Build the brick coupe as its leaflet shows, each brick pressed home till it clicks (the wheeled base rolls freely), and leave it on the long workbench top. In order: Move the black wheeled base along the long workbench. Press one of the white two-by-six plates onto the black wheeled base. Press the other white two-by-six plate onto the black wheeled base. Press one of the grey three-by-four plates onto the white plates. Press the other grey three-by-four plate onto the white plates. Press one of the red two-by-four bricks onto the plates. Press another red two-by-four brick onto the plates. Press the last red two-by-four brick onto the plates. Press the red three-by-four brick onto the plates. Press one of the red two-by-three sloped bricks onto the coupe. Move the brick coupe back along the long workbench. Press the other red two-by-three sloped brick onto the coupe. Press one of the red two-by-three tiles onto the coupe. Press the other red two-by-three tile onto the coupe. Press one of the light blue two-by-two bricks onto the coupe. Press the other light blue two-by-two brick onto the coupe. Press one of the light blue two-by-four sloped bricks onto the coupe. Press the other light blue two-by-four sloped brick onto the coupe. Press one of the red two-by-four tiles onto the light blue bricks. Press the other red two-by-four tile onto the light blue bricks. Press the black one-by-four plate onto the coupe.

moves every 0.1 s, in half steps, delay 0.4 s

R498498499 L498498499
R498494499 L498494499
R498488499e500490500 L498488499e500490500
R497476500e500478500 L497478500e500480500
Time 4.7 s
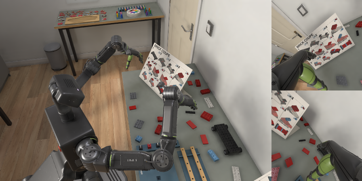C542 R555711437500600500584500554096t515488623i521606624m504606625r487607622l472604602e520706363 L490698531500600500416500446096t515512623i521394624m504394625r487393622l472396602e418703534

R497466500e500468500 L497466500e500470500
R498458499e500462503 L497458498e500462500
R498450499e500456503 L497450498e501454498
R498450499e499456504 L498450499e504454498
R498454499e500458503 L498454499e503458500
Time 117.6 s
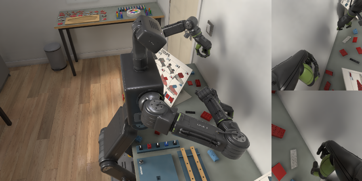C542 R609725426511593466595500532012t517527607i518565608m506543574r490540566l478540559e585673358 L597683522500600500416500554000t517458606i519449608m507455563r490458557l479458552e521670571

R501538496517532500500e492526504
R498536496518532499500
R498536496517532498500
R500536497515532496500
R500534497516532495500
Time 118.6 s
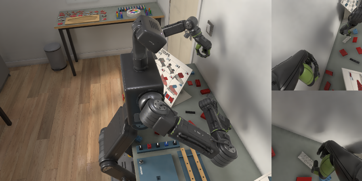C542 R609746427498600496595500470010t517529606i517565608m506543575r490540566l479539560e579691360 L597683522500600500416500554000t517458606i519449608m507455563r490458557l479458552e521670571

hold
hold
hold
R501514496500502500500e502500501
R500530493
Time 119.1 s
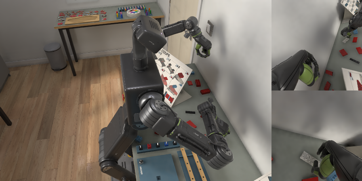C542 R609753427500600500593500462010t517529606i517565608m506543575r490540566l479539560e577695360 L597683522500600500416500554000t517458606i519449608m507455563r490458557l479458552e521670571

R499538494
R497540498
R497534498
R497524498
R497512498
hold
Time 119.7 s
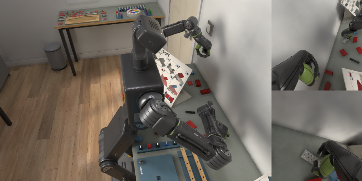C542 R609760426500600500592500461010t517529606i517565608m506543575r490540566l479539560e576697360 L597683522500600500416500554000t517458606i519449608m507455563r490458557l479458552e521671571

hold
Rt500505500i500496501
hold
Ri500500501
Rt501501499i500499499m500500499
Rt501503498i501496498m500500498r500500498l500500498
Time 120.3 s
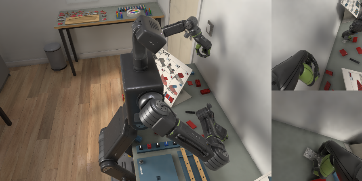C542 R609764426500600500592499461010t517529606i518565607m506543575r490540566l479539560e575699361 L597683522500600500416500554000t517458606i519449608m507455563r490458557l479458552e521671571

Rt501505497i501493497m500500497r500500497l501500497
Ri501494498m500500497r500500497
Rm500500497r500500497l501501497
Rt501506498m500500497r500500497
Rm500500497r500500497l500500498
R498488499m500500497r500500497l500500498
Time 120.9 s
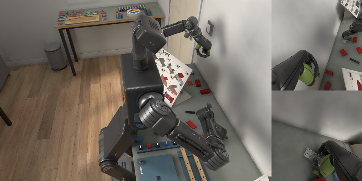C542 R609764426500600500592500461007t517531606i518563607m506543572r490540564l479539558e575699361 L597683522500600500416500554000t517458606i519449608m507455563r490458557l479458552e521671571

R497470498500496500500
R498450496500490500500t501506497m500500497r500501497l500501498
R496432495502480501500
R497420498502472501500e511452468
R500414497500470500500m500501498r500501499l500501499e511448468
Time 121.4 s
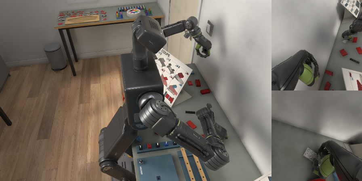C542 R609763426500600500592500461007t517531606i518563607m506543568r490540560l479540554e575699361 L597683522500600500416500554000t517458606i519449608m507455563r490458557l479458552e521671571

R500410497500470500500e509446469
R498408499500468500500e506446469
R497420500500468500500m500501499r499501499l500500499e503452472
R498444499502472501500
R500478497502478501500
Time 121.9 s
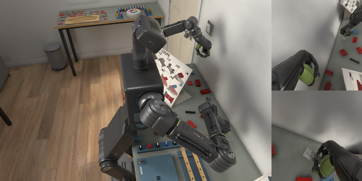C542 R609745425500600500598500480007t517531606i518563608m506544564r490541557l478541552e577689354 L597683522500600500416500554000t517458606i519449608m507455563r490458557l479458552e521670571

R500510497500482500500
R500522497500488500500
R500512497
hold
hold
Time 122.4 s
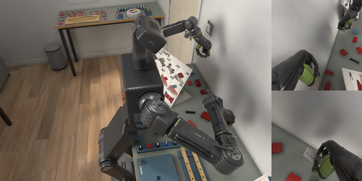C542 R609728426500600501600500507008t517531606i518563608m506545562r490542556l478542551e577679346 L597683522500600500416500554000t517458606i519449608m507455563r490458557l479458552e521671571

hold
B498502500
Lm500500501 B495506500
B490511500
B485515500
B481520500
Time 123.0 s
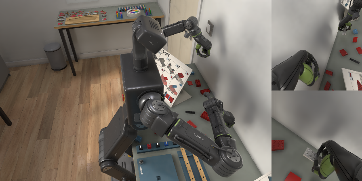C542 R609731426500600500599500513008t517531606i518563608m506545562r490542556l478542551e576680345 L597683522500600500416500554000t517458606i519449608m507455563r490458557l479458552e521671571

B477525501
B473529501
B470533500
B467536500
B463539500
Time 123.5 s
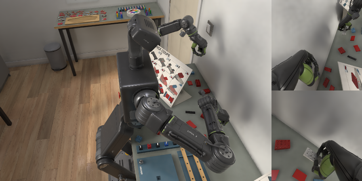C542 R602731431500600501599500512008t517531606i518563608m506545562r490542556l478542551e569680351 L590683527500600500416500554000t517458606i519449608m507455564r490458557l479458552e514670577

R497498500 B460543501
B458546501
B456548501
B454549500
B453551500
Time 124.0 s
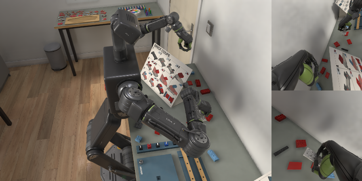C542 R583731448500600501599500513008t517531606i518563608m506545562r490542556l478542551e550680367 L570683544500600500416500554000t517458606i519449608m507455564r490458557l479458552e494671593

B452552501
B451553501
B451553501
B451552500
B452551500
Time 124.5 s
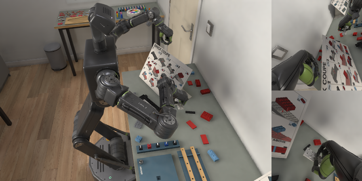C542 R554731471500600501599500513008t517531606i518563608m506545562r490542556l478542551e522680390 L542683567500600500415500553000t517458606i519449608m507455564r490458557l479458552e466671616

B453550501
B455548501
B457547500
B460544500
B462541501
